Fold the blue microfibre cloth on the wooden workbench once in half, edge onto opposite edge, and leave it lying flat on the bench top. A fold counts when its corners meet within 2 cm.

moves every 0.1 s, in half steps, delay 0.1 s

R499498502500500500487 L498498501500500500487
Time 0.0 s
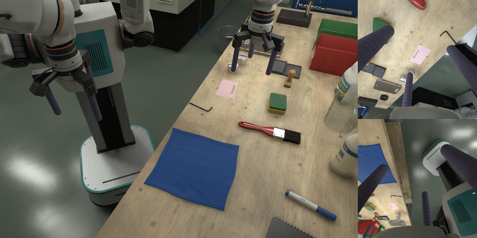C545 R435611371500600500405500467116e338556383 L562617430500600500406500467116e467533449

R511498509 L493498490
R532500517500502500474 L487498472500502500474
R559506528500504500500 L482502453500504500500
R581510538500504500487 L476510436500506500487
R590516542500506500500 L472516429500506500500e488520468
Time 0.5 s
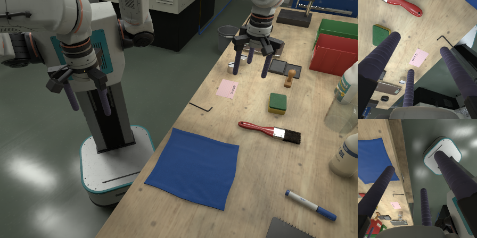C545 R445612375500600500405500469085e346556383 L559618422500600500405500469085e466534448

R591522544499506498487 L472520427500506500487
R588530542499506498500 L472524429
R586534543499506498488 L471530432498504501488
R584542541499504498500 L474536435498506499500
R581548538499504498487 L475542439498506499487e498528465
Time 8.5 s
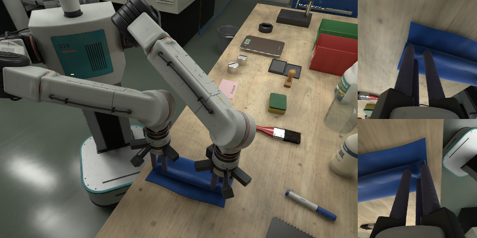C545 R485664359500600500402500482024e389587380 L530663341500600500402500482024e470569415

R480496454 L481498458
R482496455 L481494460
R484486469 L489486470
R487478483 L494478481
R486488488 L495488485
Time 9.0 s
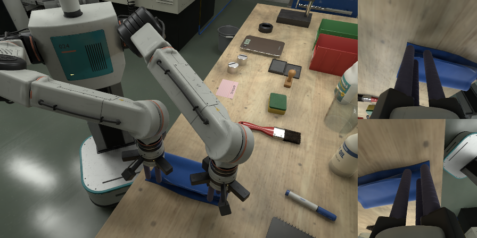C545 R481662349500600500402500482024e387588378 L526662331500600500402500483024e473575413

R486506488 L495504485
R491522490 L497522490
R497528497 L497530497
R499520502 L498518501
R497502505 L497502505
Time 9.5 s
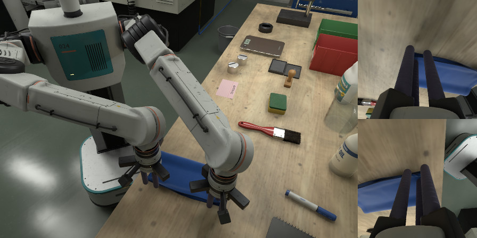C545 R479666346500600500402500483024e386589377 L526666328500600500402500483024e475580411

R495476504 L495474506
R491452505500500500528 L494450508500500500529e499494502
R480426508 L489424520
R467410514500500500540 L483410532500500500540
R451404519499500498540 L474404545500500500540
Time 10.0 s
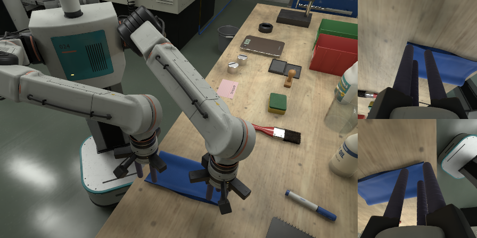C545 R477654347500600500402500482048e384584378 L525654330500600500402500483038e473575413

R444412523500500500540 L471412555500500500540
R444428521501500502540 L473428554502500499540
R451448519 L477448547502500499532e482456531
R470472511 L485474527e499476519
L495490510e509496502
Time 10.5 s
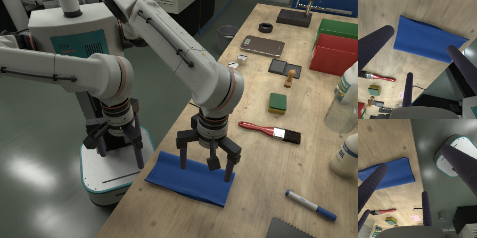C545 R463635352500600499402500482115e369570378 L519635343501600499402501482116e463556424

R500500500
hold
hold
hold
R495496506
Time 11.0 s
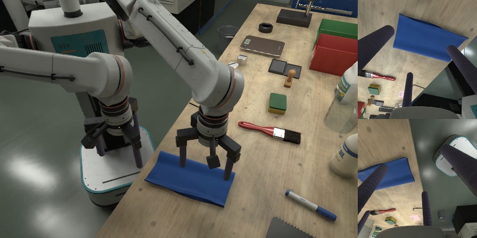C545 R463635352500600500402500482115e368570378 L519635343501600500402500482116e463554425

L497498503
L497498503
hold
hold
hold
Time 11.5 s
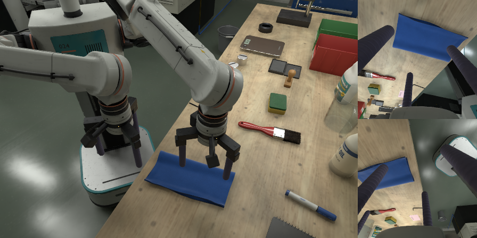C545 R463635353500600500402500482115e368569378 L518635344501600500402501482116e463554425

hold
hold
hold
hold
hold
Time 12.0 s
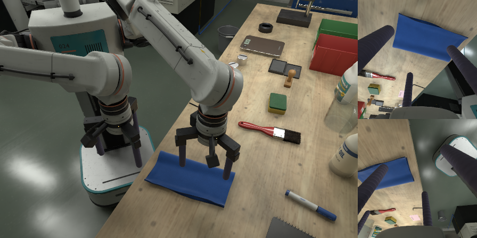C545 R463635353500600500402500482115e368569378 L518635344501600500402501482116e463554425

done
